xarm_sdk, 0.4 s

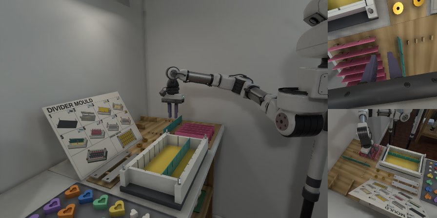R 752 -143 133, 0 1 -100, 100 0 0, 22. Base. Camera 401 711 397, 42 -88 -24, -91 -42 -3
arm.set_servo_cartesian([751.6, -142.6, 132.5, 179.9, -0.5, 89.9])
arm.set_gripper_position(173)
base.move(0.0, 0.0, 0.0)

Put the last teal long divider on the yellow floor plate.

arm.set_servo_cartesian([784.4, -219.2, 125.6, 179.7, -0.3, 89.9])
